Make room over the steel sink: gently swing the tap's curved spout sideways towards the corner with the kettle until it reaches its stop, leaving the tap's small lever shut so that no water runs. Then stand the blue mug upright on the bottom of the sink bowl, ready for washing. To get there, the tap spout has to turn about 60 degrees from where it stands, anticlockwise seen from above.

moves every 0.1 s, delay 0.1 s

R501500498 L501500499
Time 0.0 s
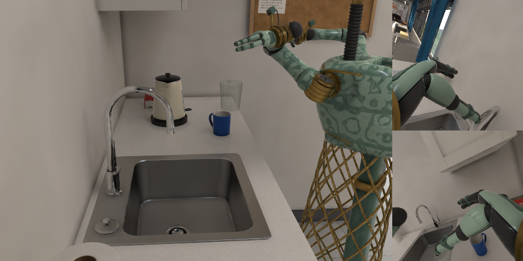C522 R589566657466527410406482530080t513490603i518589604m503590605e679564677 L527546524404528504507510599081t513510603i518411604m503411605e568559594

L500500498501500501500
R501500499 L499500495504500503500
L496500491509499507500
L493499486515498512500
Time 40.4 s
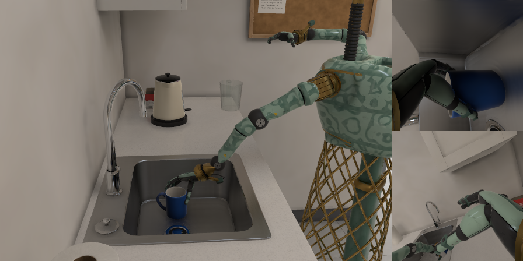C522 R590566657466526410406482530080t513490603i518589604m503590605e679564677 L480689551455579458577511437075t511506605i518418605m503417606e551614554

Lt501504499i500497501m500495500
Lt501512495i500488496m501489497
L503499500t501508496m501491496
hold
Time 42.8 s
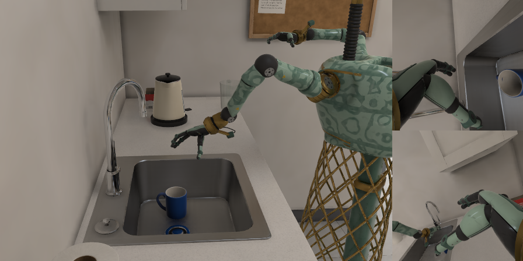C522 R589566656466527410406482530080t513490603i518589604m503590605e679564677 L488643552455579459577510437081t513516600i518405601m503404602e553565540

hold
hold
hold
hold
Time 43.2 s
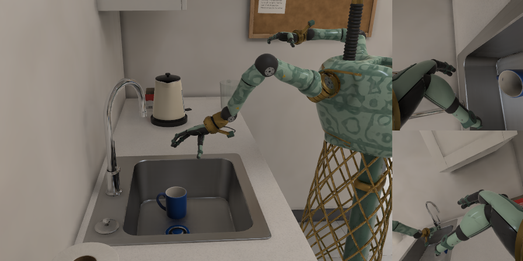C522 R589566657466527410406482530080t513490603i518589604m503590605e679564677 L488643552455579458577510437081t513516600i518405601m503404602e553564540

hold
hold
hold
hold
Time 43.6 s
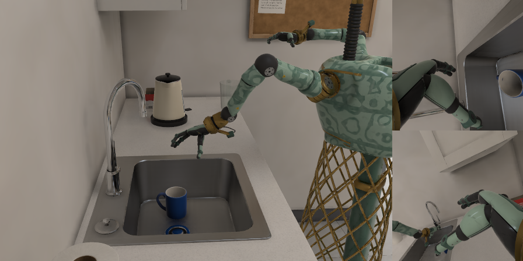C522 R589566656466527410406482530080t513490603i518589604m503590605e679564677 L488643552455579458577510437081t513516600i518405601m503404602e553564540

hold
hold
hold
hold
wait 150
done
